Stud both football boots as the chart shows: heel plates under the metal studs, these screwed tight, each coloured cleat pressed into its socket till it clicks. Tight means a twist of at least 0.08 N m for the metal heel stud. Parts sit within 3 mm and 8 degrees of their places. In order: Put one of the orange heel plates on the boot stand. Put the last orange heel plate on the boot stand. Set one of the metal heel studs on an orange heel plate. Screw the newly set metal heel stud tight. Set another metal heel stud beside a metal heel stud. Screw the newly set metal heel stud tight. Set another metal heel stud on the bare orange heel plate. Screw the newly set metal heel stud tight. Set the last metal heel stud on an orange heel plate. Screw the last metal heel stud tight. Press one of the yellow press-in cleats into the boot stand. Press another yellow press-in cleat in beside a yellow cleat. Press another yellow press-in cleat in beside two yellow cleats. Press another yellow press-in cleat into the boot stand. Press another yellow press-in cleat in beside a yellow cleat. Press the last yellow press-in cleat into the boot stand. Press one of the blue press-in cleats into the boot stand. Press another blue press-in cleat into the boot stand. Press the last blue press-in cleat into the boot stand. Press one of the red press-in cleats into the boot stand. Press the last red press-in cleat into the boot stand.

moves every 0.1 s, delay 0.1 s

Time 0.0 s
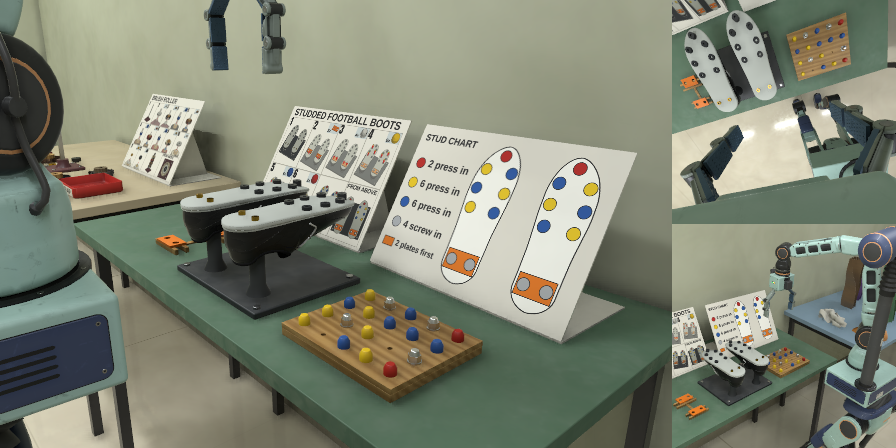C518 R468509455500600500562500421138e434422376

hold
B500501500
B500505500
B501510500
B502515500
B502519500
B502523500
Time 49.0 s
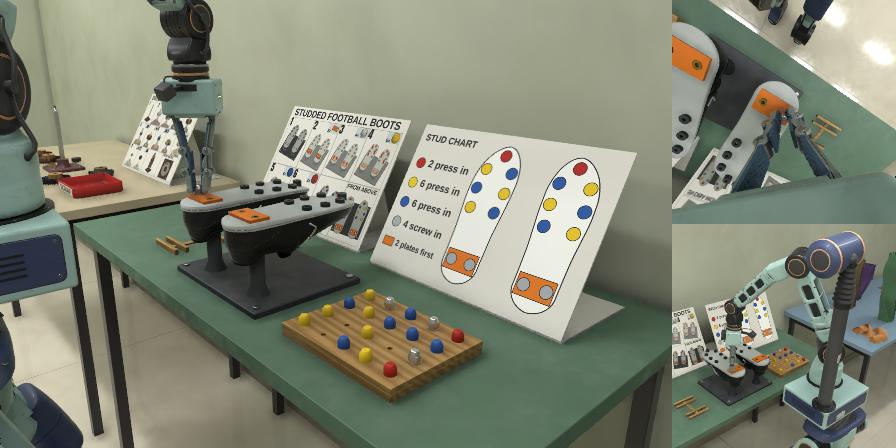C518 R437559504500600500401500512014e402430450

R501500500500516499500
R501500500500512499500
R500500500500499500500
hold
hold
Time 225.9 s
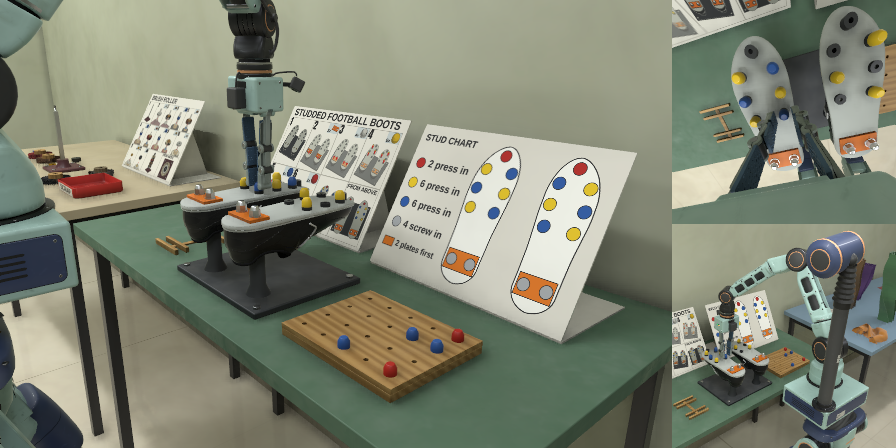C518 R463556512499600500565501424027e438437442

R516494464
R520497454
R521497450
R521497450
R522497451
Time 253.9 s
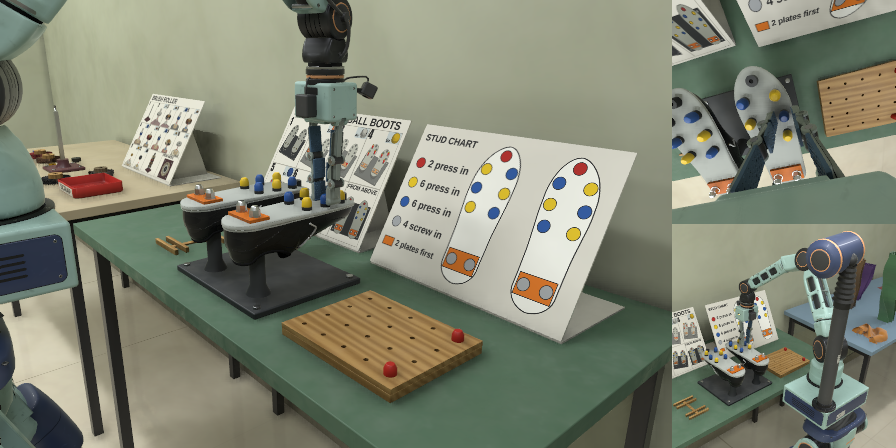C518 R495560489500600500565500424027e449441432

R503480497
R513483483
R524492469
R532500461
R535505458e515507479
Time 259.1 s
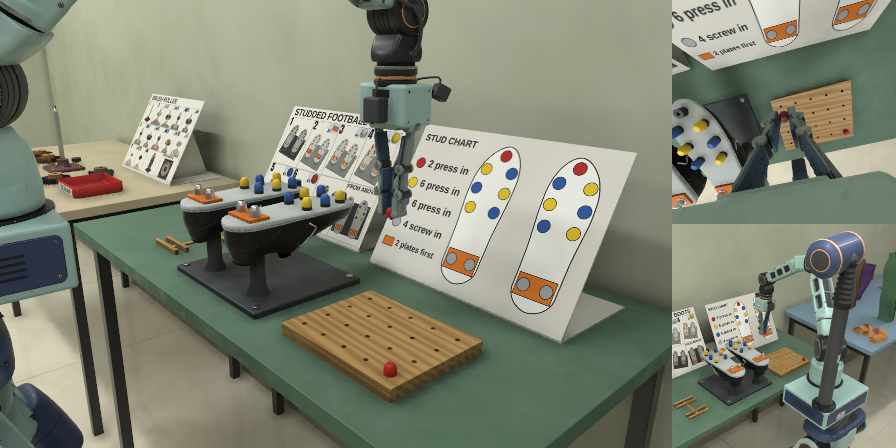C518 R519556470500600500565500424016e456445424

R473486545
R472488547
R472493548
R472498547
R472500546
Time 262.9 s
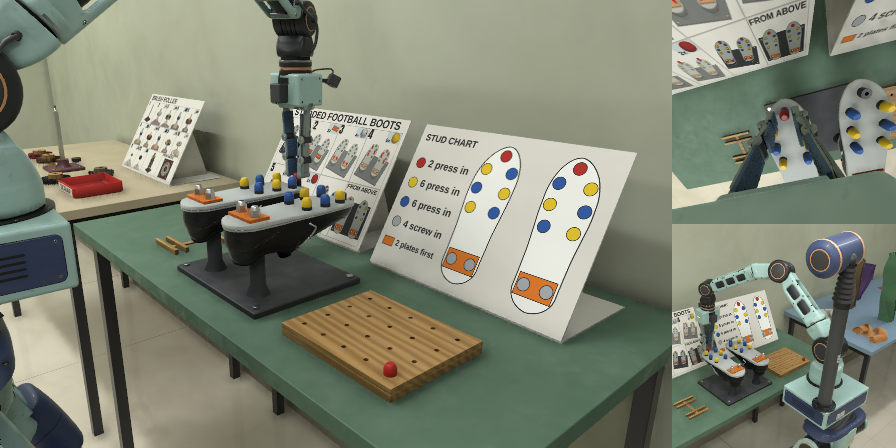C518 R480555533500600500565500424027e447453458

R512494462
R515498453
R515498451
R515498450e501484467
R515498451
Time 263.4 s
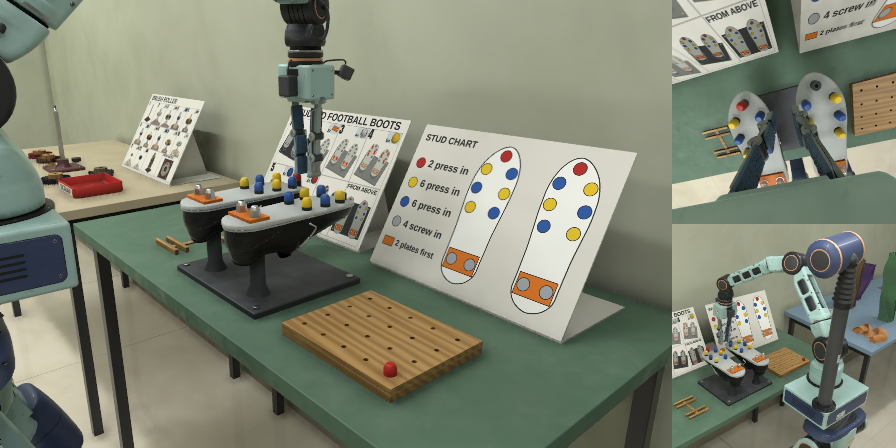C518 R488553509500600501565500424027e447443442

R514497451
R514496451
R514498449
R513501450
R513503449
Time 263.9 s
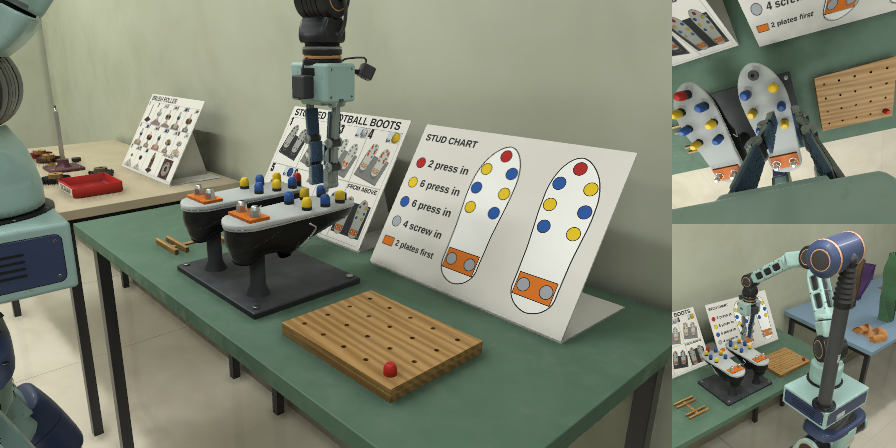C518 R495552484500600501565501424027e445437429

R514505450
R515510450
R515514451
R514516452
R512516451e507504478
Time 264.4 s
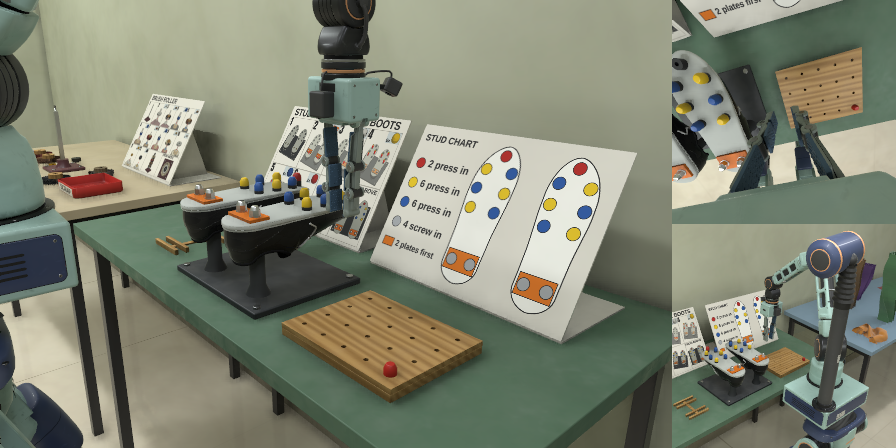C518 R504557457499600500565501424027e445435418

R512515451500501500500
R513515451
R513517452
R514519453
R514521452
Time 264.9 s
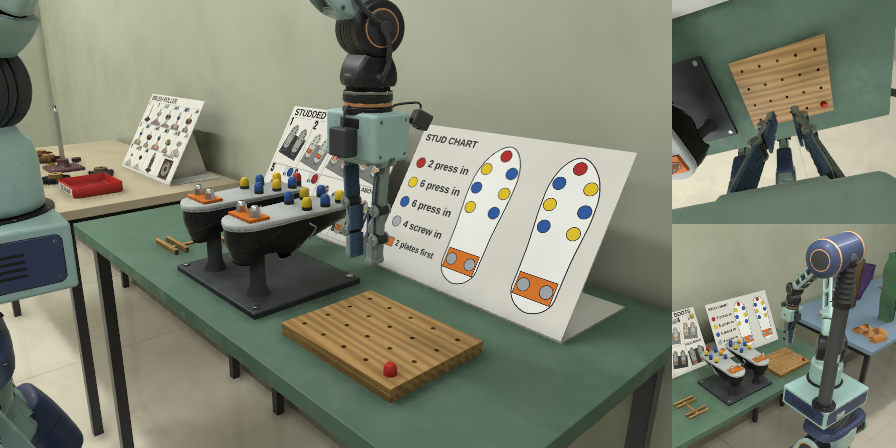C518 R511566430499600501565501424027e449438406

R513522455
R511528460
R508532469
R505530481
R502524491
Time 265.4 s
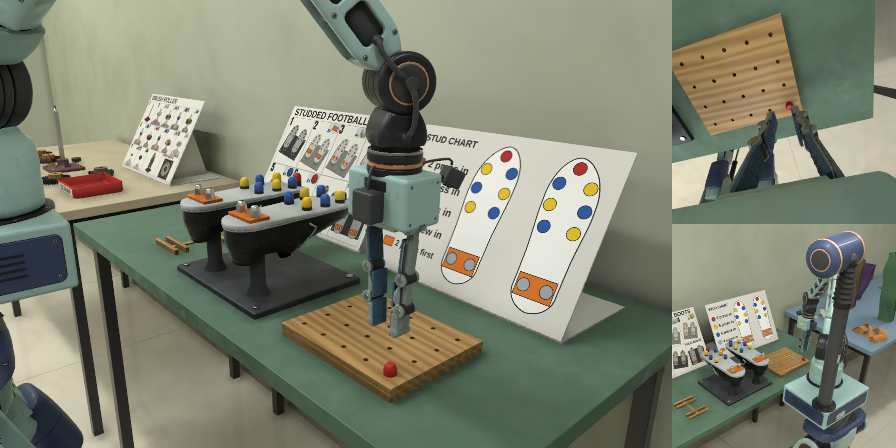C518 R517583408499600501565501424027e459449395

R500515498
R500507500
R500503500
hold
hold
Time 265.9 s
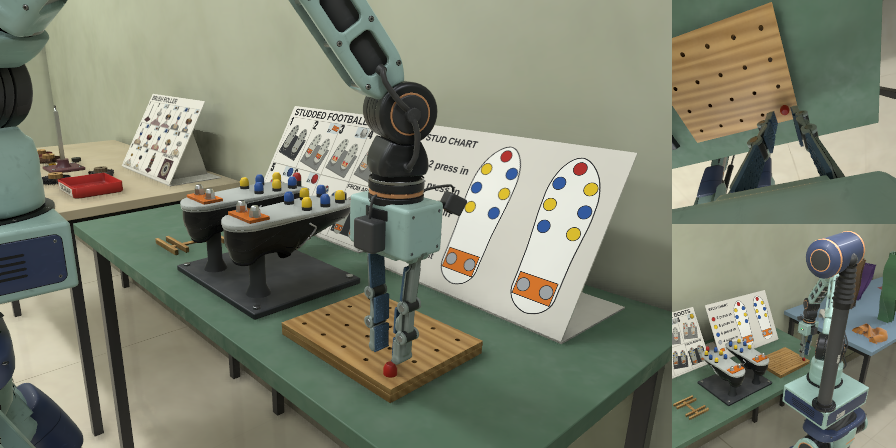C518 R517587407499600500565501424027e462451395

hold
R500508500
R501516499
R501516499
R500511499
hold
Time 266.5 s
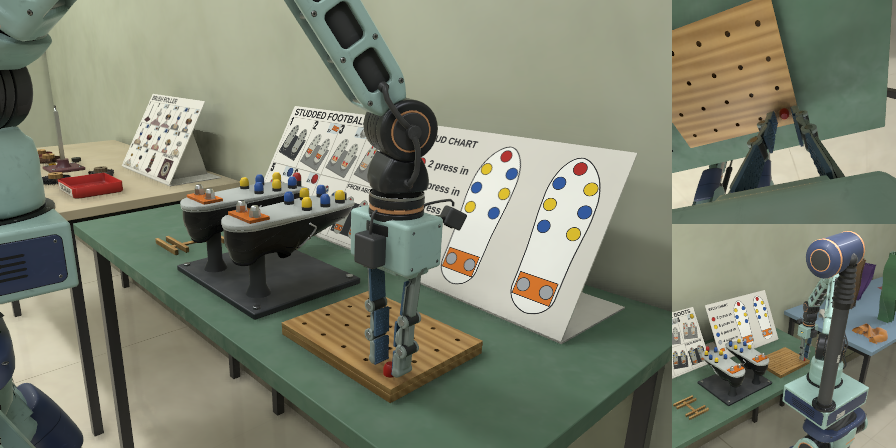C518 R518592407499600500565501424027e464454395

R500501500
hold
R500500500
R500500500500500500473
hold
hold
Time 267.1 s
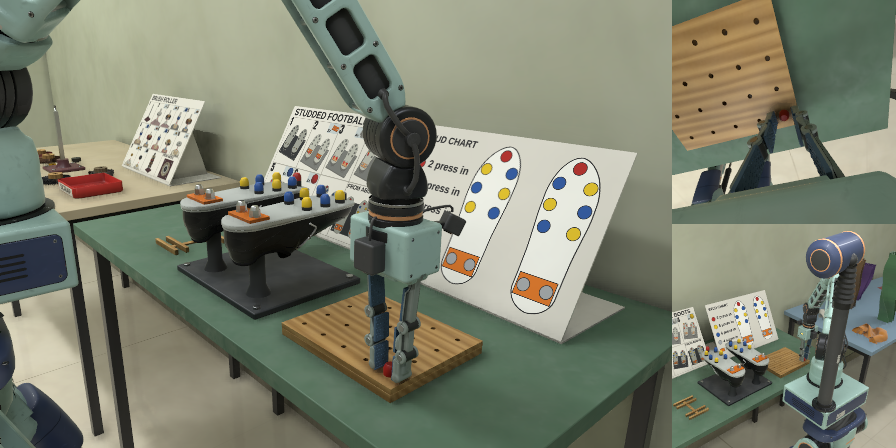C518 R518594407499600500565501424027e465455395

hold
hold
hold
hold
hold
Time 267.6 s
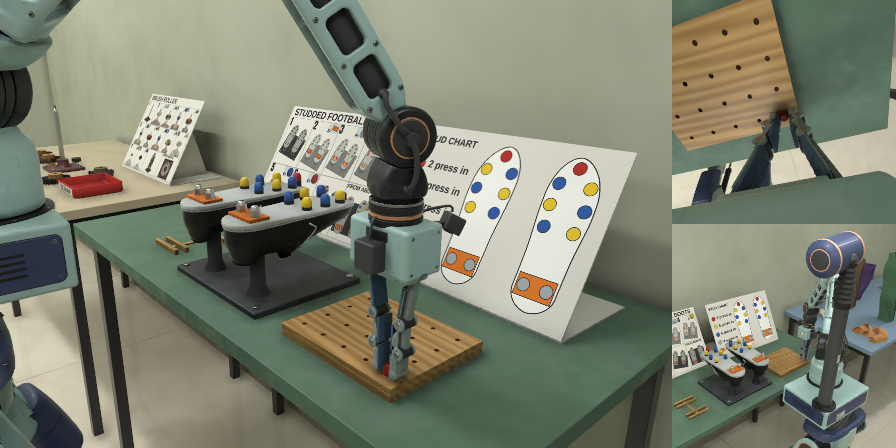C518 R518594407499600500565501424016e465455395

R500493500
R500483501
R499473505
R499468512e484483503
R496467525e485482509
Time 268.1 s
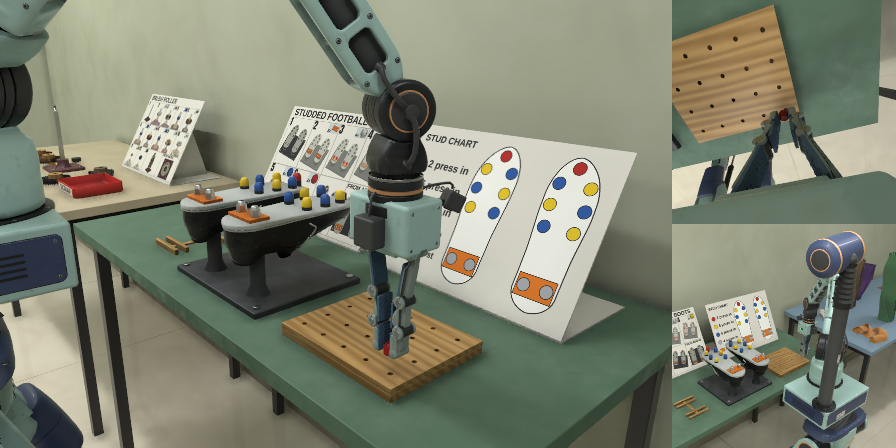C518 R517583410500600500565500424016e459449396

R494469536
R494474543
R495479545
R494480546
R493479546
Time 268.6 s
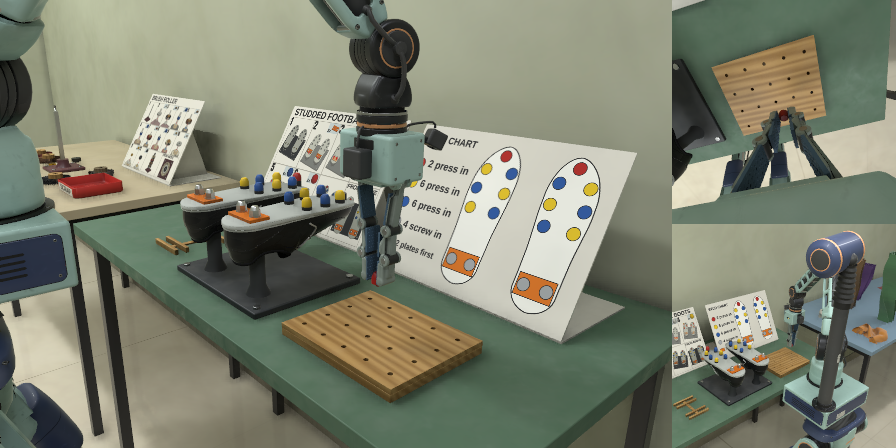C518 R514570430500600500565500424016e454442404

R493479547
R493479548
R493480548
R494481548
R494482547
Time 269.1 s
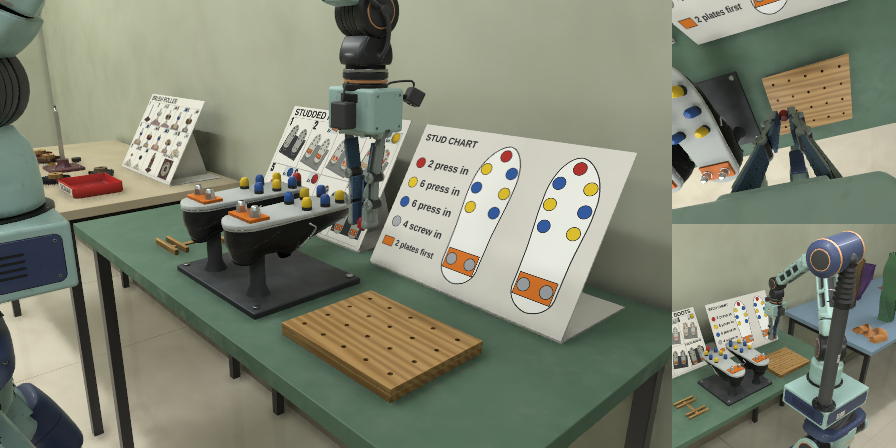C518 R510558456500600500565500424016e450438416

R494484545
R494487546e503505517
R494489550e505508519
R494492552
R494495552
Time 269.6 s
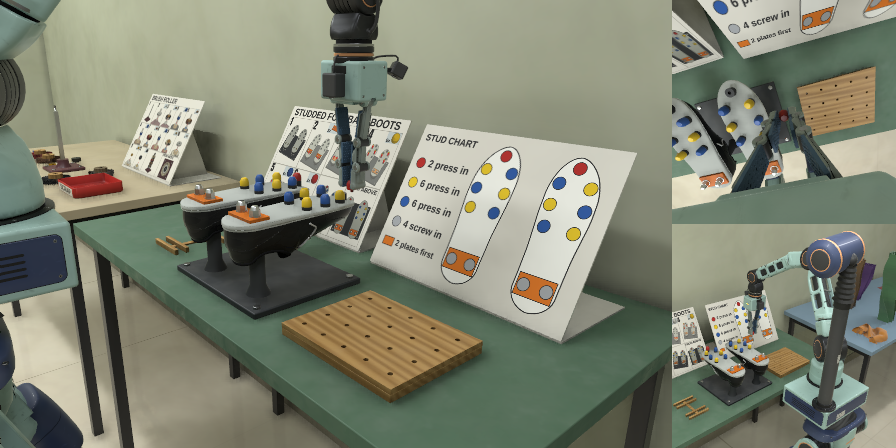C518 R506551482499600500565501424016e450440427

R493500549
R492504543
R494509532
R497512519
R499509508
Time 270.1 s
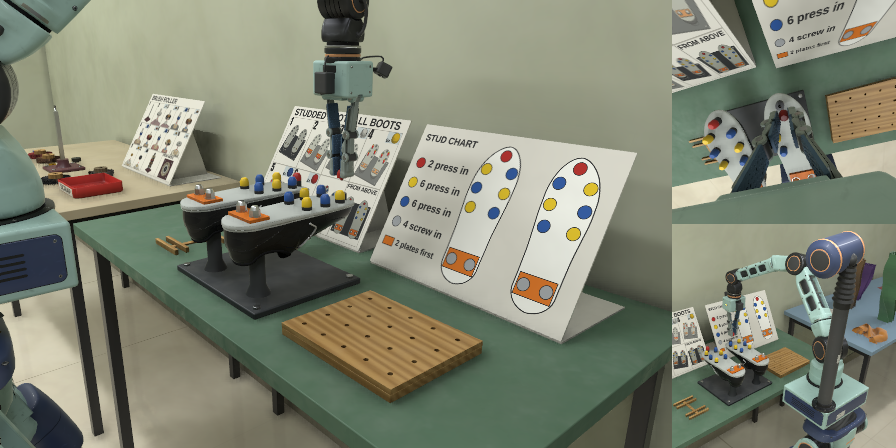C518 R502553505499600500565500424016e453447441

hold
hold
hold
hold
R500506500
R501512501
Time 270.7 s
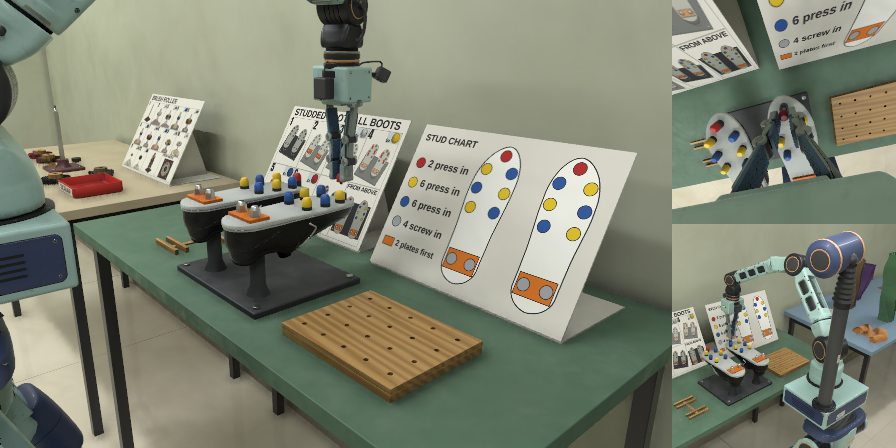C518 R502554506499600500565501424016e454448442

R501513501
R500510500
R499508500
R500506500
R500505501
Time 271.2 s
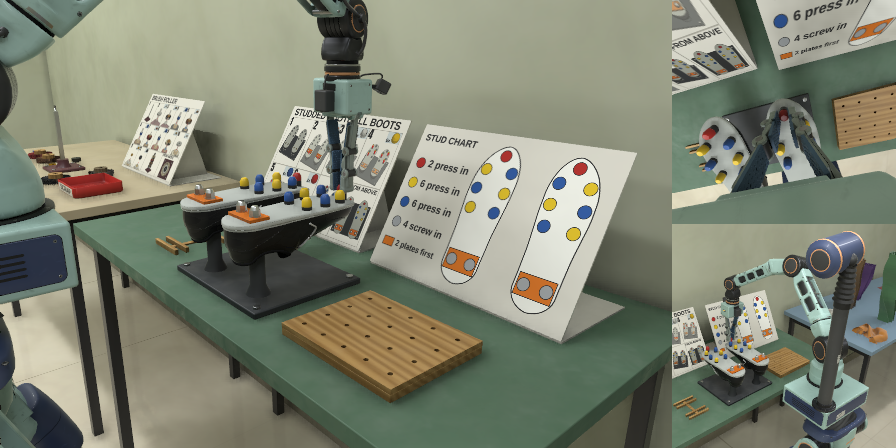C518 R502560506500600500565501424016e455451443

hold
R500502501
R500501501
hold
hold
